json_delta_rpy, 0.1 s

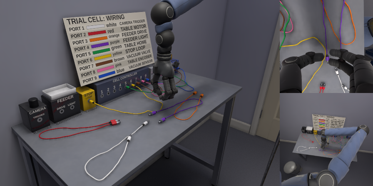R 561 -330 75, 0 0 -100, -78 63 -1, 13, tips 0 -18 158, 15 17 159, -15 17 159. Camera 330 552 505, 33 -85 -41, -93 -36 0

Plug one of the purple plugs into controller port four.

{"arm": {"position": {"x": -3.2, "y": -4.6, "z": -4.9}, "grip": 0.09, "index": {"index_x": 0.0, "index_y": 0.7, "index_z": 1.3}}}
